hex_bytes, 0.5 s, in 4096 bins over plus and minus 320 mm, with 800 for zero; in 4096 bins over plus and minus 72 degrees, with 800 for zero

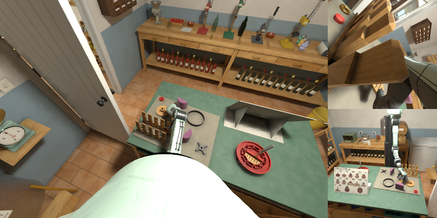R 90 853 571, 35 90 27, -58 -2 81, 29, tips 22 23 129, 22 90 130, 8 53 89, -13 48 80. Base. Camera 895, 0 80 60, 100 0 0

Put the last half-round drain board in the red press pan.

8357F7862800800800C01800800800800800800800800800800800800800800800
